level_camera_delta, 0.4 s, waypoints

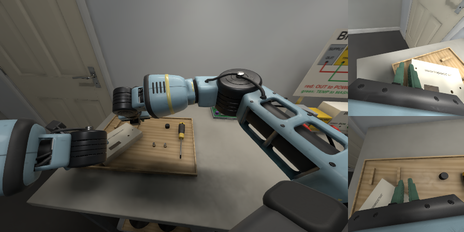R -159 335 435, -6 79 62, 99 -2 13, 12. L -320 332 259, -64 61 46, 58 0 81, 12. Base. Head -25 36. Camera 420, 0 59 81, 100 0 0

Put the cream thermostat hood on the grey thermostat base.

R477499517519421514500 L500501500500500500500 B500500500
